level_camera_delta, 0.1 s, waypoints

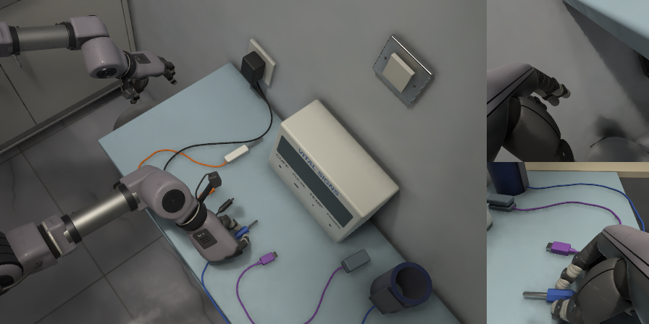R 83 1022 292, 46 82 33, 44 11 -89, 4, tips 15 31 125, 21 57 127, 5 44 75, -11 40 66, -27 38 60. L -136 1121 703, 0 100 0, -79 0 -61, 96, tips 15 12 123, 26 -105 124, 5 -106 125, -16 -106 122, -40 -102 103. Camera 1855, 8 91 41, 100 -9 0

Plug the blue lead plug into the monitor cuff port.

R499502499500500500496t505538480i497465477m500500496r500500497l500500497 L500500501
